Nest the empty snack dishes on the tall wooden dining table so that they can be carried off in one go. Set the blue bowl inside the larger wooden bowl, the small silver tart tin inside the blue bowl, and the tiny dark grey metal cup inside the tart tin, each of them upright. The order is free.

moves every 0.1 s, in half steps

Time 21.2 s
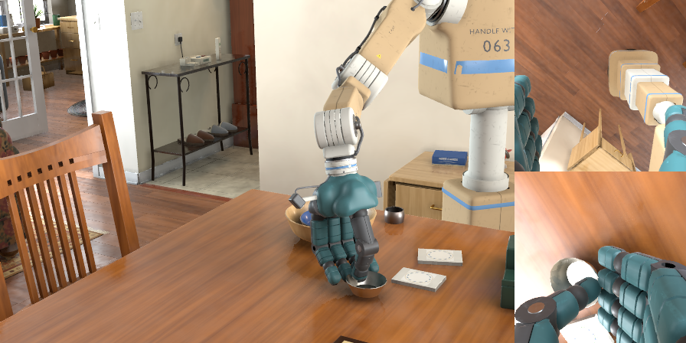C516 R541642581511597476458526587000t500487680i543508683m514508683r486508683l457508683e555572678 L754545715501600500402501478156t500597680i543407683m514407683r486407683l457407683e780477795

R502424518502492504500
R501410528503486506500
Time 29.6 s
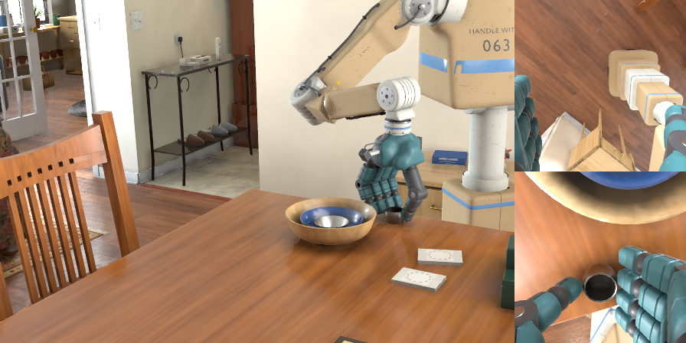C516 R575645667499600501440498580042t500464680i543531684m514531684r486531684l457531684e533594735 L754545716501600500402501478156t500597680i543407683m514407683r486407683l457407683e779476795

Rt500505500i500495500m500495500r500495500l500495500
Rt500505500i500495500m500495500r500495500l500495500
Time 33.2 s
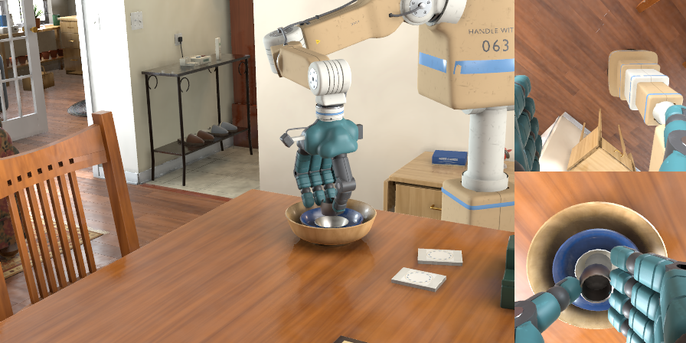C516 R536630645500600502461498592033t500463679i543522683m514523683r486522683l457522683e516559724 L754545716501600500402501478156t500597680i543407683m514407683r486407683l457407683e780477795

hold
R502496504
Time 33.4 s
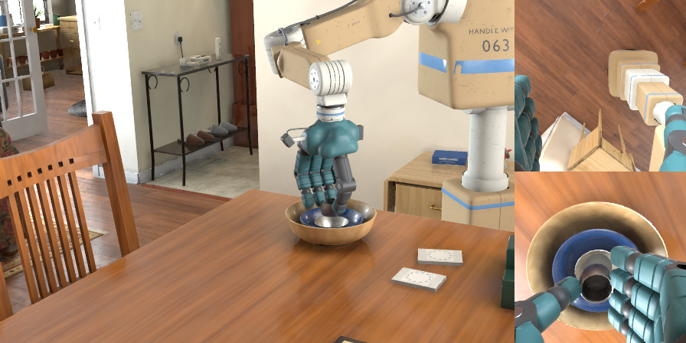C516 R536630645500600502461498592033t500463679i543522683m514523683r486522683l457522683e516559724 L754545716501600500402501478156t500597680i543407683m514407683r486407683l457407683e780477795

hold
R500504503
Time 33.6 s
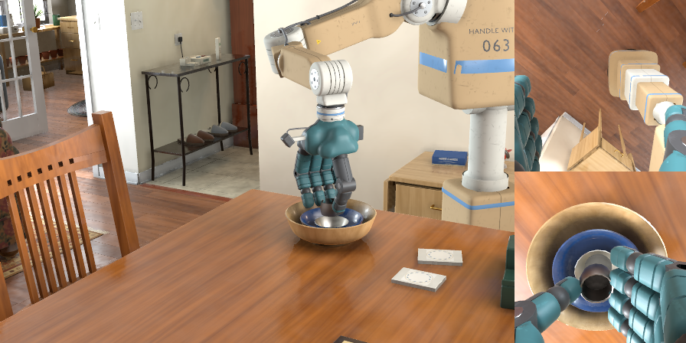C516 R536630645499600502461498592033t500463679i543522683m514523683r486522683l457522683e516559724 L754545716501600500402501478156t500597680i543407683m514407683r486407683l457407683e780476795

R500518500499500499500
R500526500500500497500
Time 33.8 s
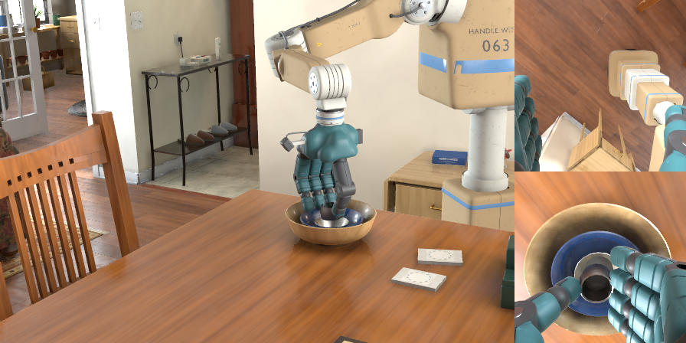C516 R535633644500600502461499592033t500463679i543522683m514523683r486522683l457522683e517561724 L754545716501600500402501478156t500597680i543407683m514407683r486407683l457407683e780476795

R500524503
R504516504
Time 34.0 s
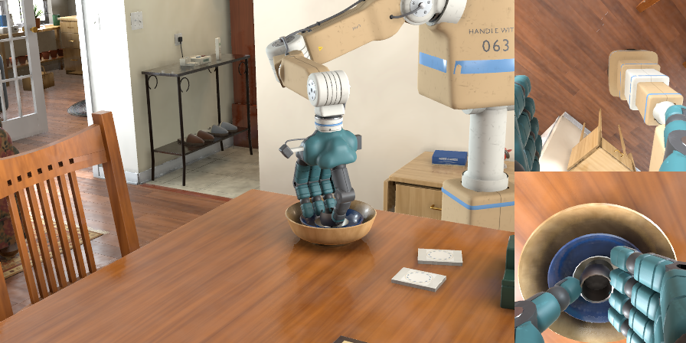C516 R535636644501600502461498592033t500463679i543522683m514523683r486522683l457522683e518565724 L754545716501600500402501478156t500597680i543407683m514407683r486407683l457407683e780476795

R504510504
R504504504
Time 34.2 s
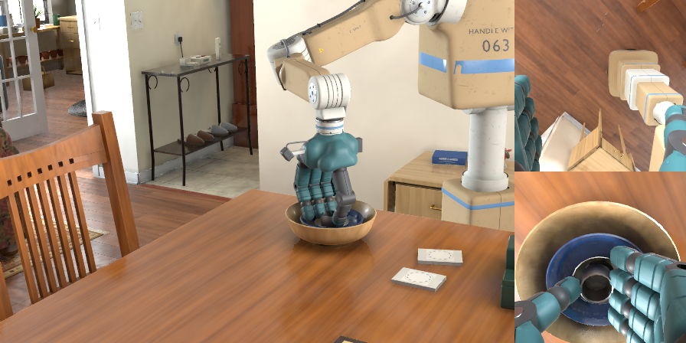C516 R536637645501600502461498592033t500463679i543522683m514523683r486522683l457522683e519566724 L754545716501600500402501478156t500597680i543407683m514407683r486407683l457407683e780476795

R502500504499502499500
hold
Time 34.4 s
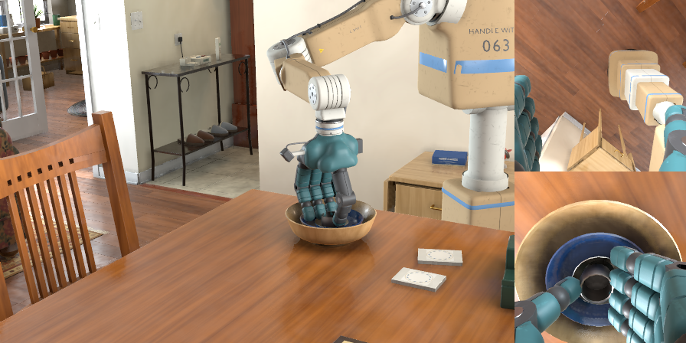C516 R536638645501600502462499592033t500463679i543522683m514523683r486522683l457522683e519566725 L754545716501600500402501478156t500597680i543407683m514407683r486407683l457407683e780476795

R500496503500500500500
hold
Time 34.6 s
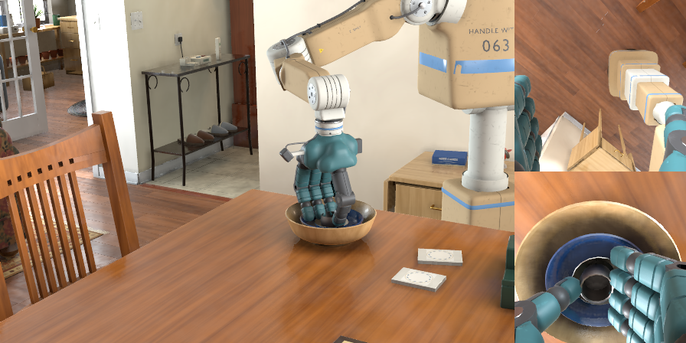C516 R536638645501600502461499592033t500463679i543522683m514523683r486522683l457522683e519566725 L754545716501600500402501478156t500597680i543407683m514407683r486407683l457407683e780476795

hold
R503496503t500509499i500496499m500496499r500495499l500496499
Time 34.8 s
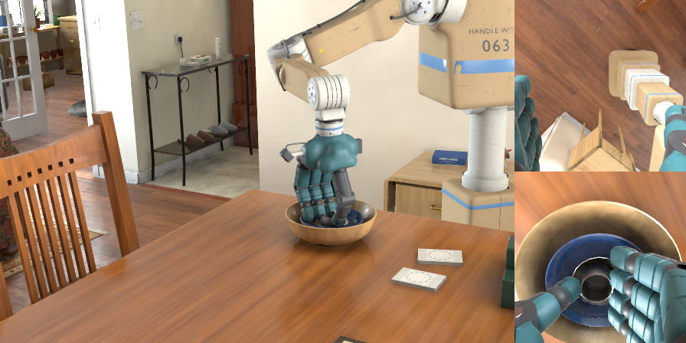C516 R536638645501600502461499592033t500463679i543522683m514523683r486522683l457522683e519567725 L754545716501600500402501478156t500597680i543407683m514407683r486407683l457407683e780476795

Rt500499500i500500499m500500499r500499500l500499500
R501496501i500501500m500501500r500501500l500501500
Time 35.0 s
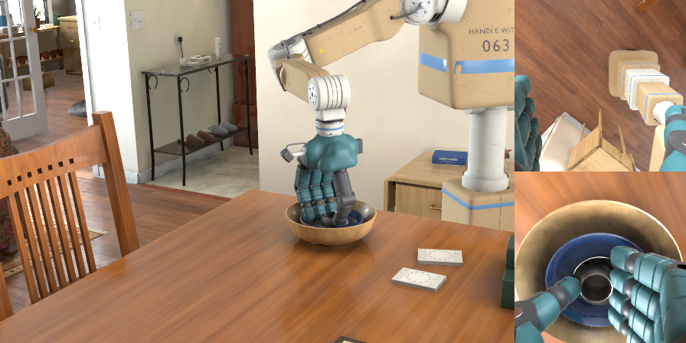C516 R536638645501600502461499592036t500461680i543523684m514523684r486523684l457523684e519567725 L754545716501600500402501478156t500597680i543407683m514407683r486407683l457407683e780476795

R501494501t500499500i500502500m500502500r500502500l500502500
Rt500499500i500503500m500503500r500502500l500502500
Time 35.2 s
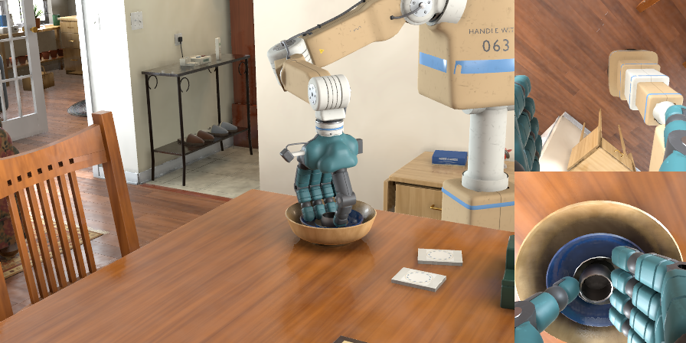C516 R536638644501600502461499592038t500461680i543524684m514524684r486524684l457524684e519567724 L754545716501600500402501478156t500597680i543407683m514407683r486407683l457407683e780476795

R503490503t500498500i500503500m500503500r500503500l500503500
R503486503t500497500i500503500m500504500r500503500l500503500
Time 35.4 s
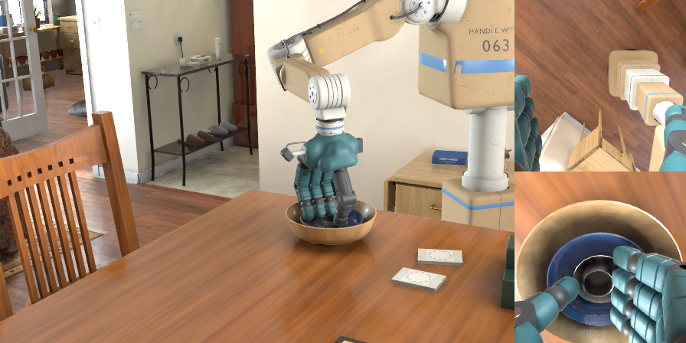C516 R536637644501600502461499592040t500460680i543526684m514526684r486526684l457526684e519567724 L754545716501600500402501478156t500597680i543407683m514407683r486407683l457407683e780476795

R502480504t500498500i500504500m500504500r500504500l500504500
R502468504t500499500i500508500m500508500r500508500l500508500
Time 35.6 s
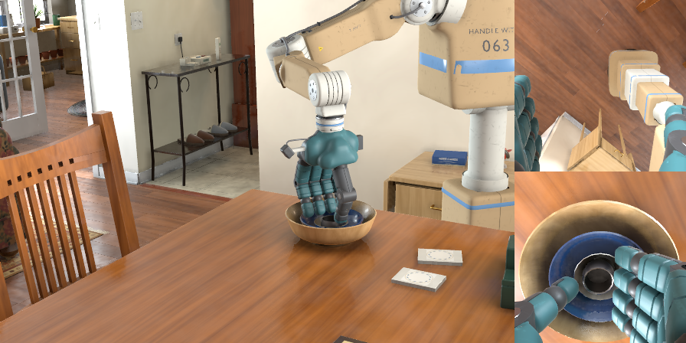C516 R536635644501600502461499592044t500459680i543528684m514528684r486528684l457528684e518565724 L754545716501600500402501478156t500597680i543407683m514407683r486407683l457407683e780476795

R502456504t500501500
R502444504t500502501
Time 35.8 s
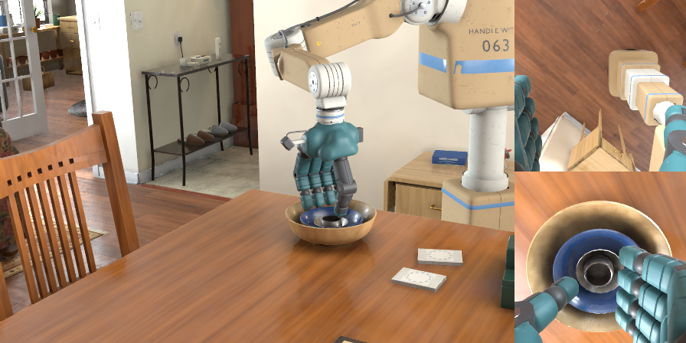C516 R536630644501600502461499592048t500459680i543533684m514533684r486533684l457533684e517561724 L754545716501600500402501478156t500597680i543407683m514407683r486407683l457407683e780476795

R502442507t500504501
R503460506
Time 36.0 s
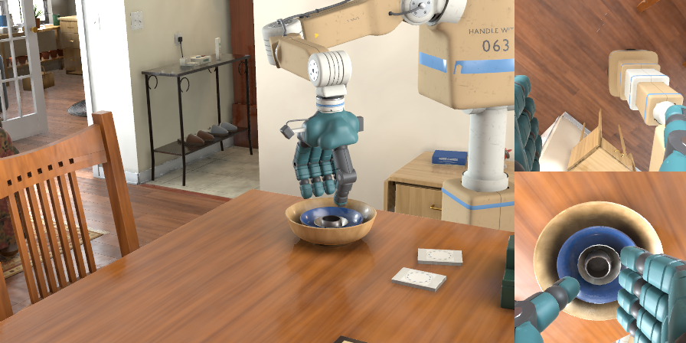C516 R536624645501600502461499592048t500461681i543534684m514534684r486534684l457534684e515554724 L754545716501600500402501478156t500597680i543407683m514407683r486407683l457407683e780476795

Rt500502500
hold
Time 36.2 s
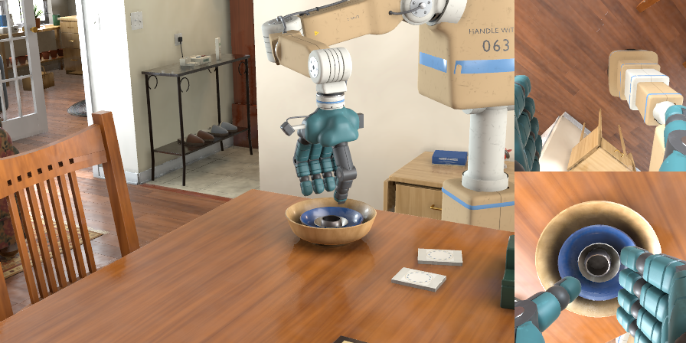C516 R536624645501600502461499592047t500462681i543534684m514534684r486534684l457534684e515553724 L754545716501600500402501478156t500597680i543407683m514407683r486407683l457407683e780476795

hold
hold
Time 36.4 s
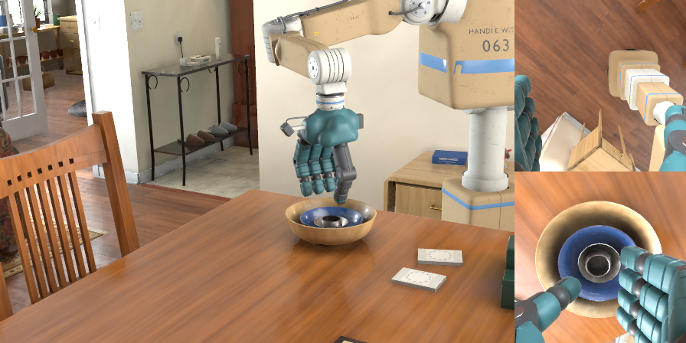C516 R536624645501600502461499592046t500462681i543534684m514534684r486534684l457534684e515553724 L754545716501600500402501478156t500597680i543407683m514407683r486407683l457407683e780476795

hold
R503494506
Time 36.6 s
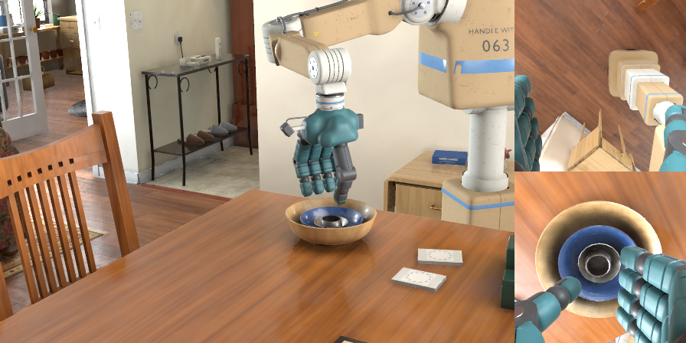C516 R536624645501600502461499592046t500462681i543534684m514534684r486534684l457534684e515553724 L754545716501600500402501478156t500597680i543407683m514407683r486407683l457407683e780476795

hold
hold
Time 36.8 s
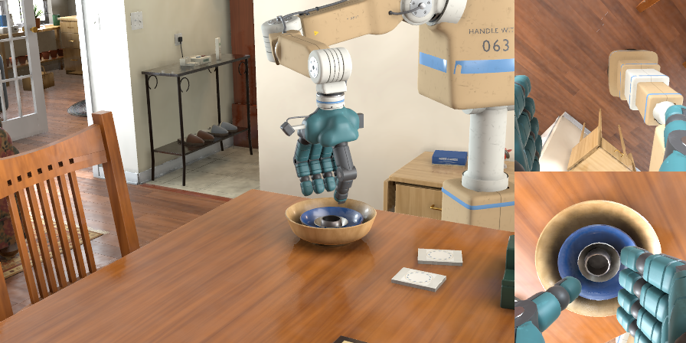C516 R536624645501600502461499592046t500462681i543534684m514534684r486534684l457534684e515552724 L754545716501600500402501478156t500597680i543407683m514407683r486407683l457407683e780476795

hold
R501478501t500495500i500505500m500505500r500505500l500505500
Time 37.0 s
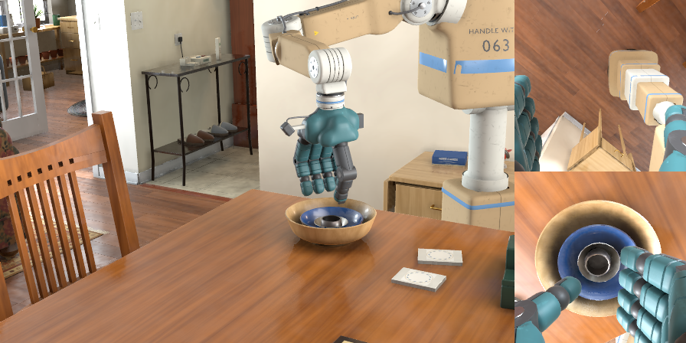C516 R536623645501600502461499592047t500462681i543535684m514535684r486535684l457535684e515552724 L754545716501600500402501478156t500597680i543407683m514407683r486407683l457407683e780476795

R501460501t500489500i500511500m500511500r500511500l500511500
R501440501t500484500i500515500m500515500r500515500l500515500
